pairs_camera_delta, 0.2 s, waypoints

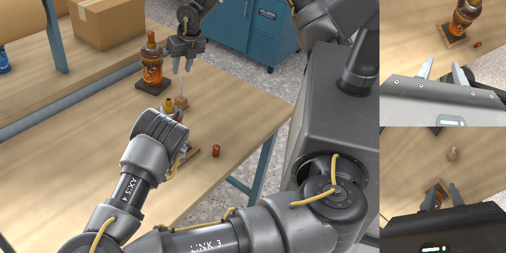R -27 -185 1115, -17 63 76, 90 -22 39, 34. L -77 83 882, -12 21 97, 98 -15 15, 46. Base. Camera 860, 4 -74 -67

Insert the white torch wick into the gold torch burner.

R: position x=+7 y=-14 z=+31 rotation rx=+3.2 ry=-7.1 rz=-4.6 | L: position x=+0 y=+0 z=+0 | base forward=+0 left=+0 turn_left=+0.0
